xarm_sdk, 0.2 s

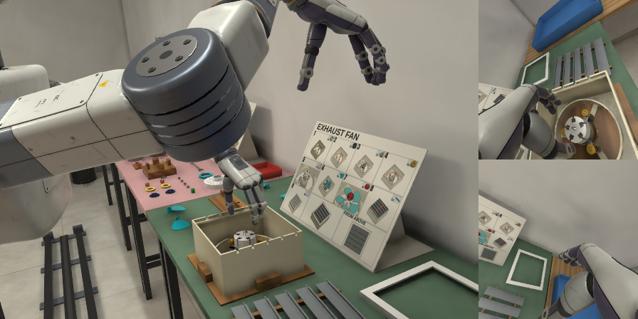R 622 -123 1260, 0 0 -100, 100 0 0, 96, tips 15 -12 123, 21 106 124, 4 106 125, -13 107 122, -28 104 102. L 486 121 938, 1 1 -100, -57 82 0, 64, tips 15 -5 125, 22 -90 126, 6 -78 123, -10 -41 66, -22 -40 59. Base. Camera 353 -762 1346, 14 95 -29, 98 -17 -8
right.set_servo_cartesian([622.5, -123.0, 1260.2, 180.0, 0.0, 90.0])
right.set_gripper_position(850)
right.move_thumb(15.0, -12.0, 123.1)
right.move_index(21.1, 105.6, 124.2)
right.move_middle(4.0, 106.2, 125.3)
right.move_ring(-12.5, 106.7, 121.6)
right.move_little(-28.1, 104.4, 102.2)
left.set_servo_cartesian([485.9, 121.3, 938.4, -180.0, 0.7, -145.1])
left.set_gripper_position(564)
left.move_thumb(14.7, -5.0, 125.0)
left.move_index(22.5, -89.7, 126.3)
left.move_middle(5.6, -77.7, 123.0)
left.move_ring(-9.6, -40.5, 65.9)
left.move_little(-21.6, -39.5, 59.4)
base.move(0.0, 0.0, 0.0)

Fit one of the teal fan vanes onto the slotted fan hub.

right.set_servo_cartesian([622.4, -122.7, 1260.0, 180.0, 0.0, 90.0])
right.move_thumb(14.9, -11.9, 123.1)
left.set_servo_cartesian([485.9, 121.2, 938.2, -180.0, 0.7, -145.1])
left.set_gripper_position(616)
left.move_thumb(15.2, 11.3, 123.4)
left.move_index(16.3, -104.4, 124.2)
left.move_middle(5.7, -45.0, 83.5)
left.move_ring(-9.7, -40.5, 65.4)
left.move_little(-21.2, -39.5, 58.8)
base.move(0.0, 0.1, 0.0)
